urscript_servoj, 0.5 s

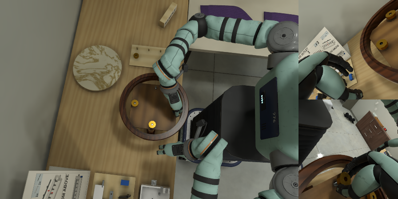R joints 65 33 -43 103 129 -104 -9, 393 -8 1006, 0 0 -100, -44 90 0, 22, tips 12 22 104, 20 57 105, 5 57 105. L joints 75 61 -57 140 107 -136 152, 398 158 1036, 0 0 -100, -97 -25 0, 39, tips 12 -14 104, 20 -65 105, 5 -65 105. Torso joints 265. Base. Camera 484 191 1841, 1 -25 -97, -99 -11 2
servoj([1.1395, 0.5838, -0.7549, 1.7898, 2.2470, -1.8137, -0.1631]) # right
rq_move(186) # right
set_thumb([0.012, 0.022, 0.104]) # right
set_index([0.020, 0.057, 0.105]) # right
set_middle([0.005, 0.057, 0.105]) # right
servoj([1.3029, 1.0577, -0.9896, 2.4511, 1.8679, -2.3673, 2.6574]) # left
rq_move(131) # left
set_thumb([0.012, -0.014, 0.104]) # left
set_index([0.020, -0.065, 0.105]) # left
set_middle([0.005, -0.065, 0.105]) # left
set_torso([0.265])
set_base([0.000, 0.000, 0.0000])

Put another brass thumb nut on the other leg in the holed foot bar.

servoj([1.1310, 0.5925, -0.7520, 1.7925, 2.2487, -1.8149, -0.1712]) # right
rq_move(233) # right
set_thumb([0.014, 0.035, 0.101]) # right
set_index([0.019, 0.049, 0.103]) # right
set_middle([0.005, 0.052, 0.103]) # right
rq_move(129) # left
set_thumb([0.013, -0.013, 0.104]) # left
set_base([0.000, 0.000, -0.0001])
